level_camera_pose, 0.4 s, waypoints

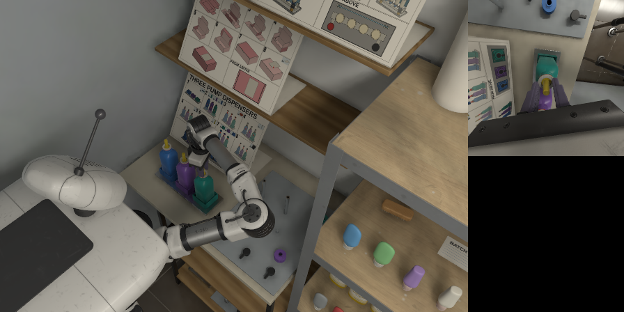R -117 1225 931, -1 100 0, -37 0 -93, 26. Base. Camera 1423, 0 78 63, 100 1 0
R471806483499600500463500407026 B500500500

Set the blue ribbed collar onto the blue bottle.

R471802483499600500464500407026
